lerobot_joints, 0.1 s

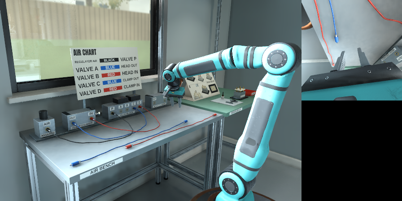R joints 3 -16 122 -25 68 81, 506 -108 108, 11 -39 -91, 97 25 0, 36. Camera -278 1014 483, 64 -73 -25, -75 -66 1
{"j1.pos": 2.8, "j2.pos": -15.8, "j3.pos": 122.2, "j4.pos": -24.8, "j5.pos": 67.7, "j6.pos": 81.2, "grip.pos": 33}

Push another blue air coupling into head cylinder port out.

{"j1.pos": 2.9, "j2.pos": -17.0, "j3.pos": 125.2, "j4.pos": -25.4, "j5.pos": 70.5, "j6.pos": 91.9, "grip.pos": 33}
